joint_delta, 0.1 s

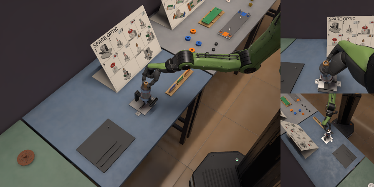R joints 3 15 99 -55 69, 563 -258 186, 45 36 -82, 62 -78 0, 6, tips 15 33 124, 15 62 125, 7 45 63, -10 42 56. Torso joints 941. Base. Camera 640 541 1157, -4 -61 -79, -100 6 0

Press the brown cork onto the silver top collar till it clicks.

R501499495501499494t502514496i502488496m500500500r500501500 B500500500
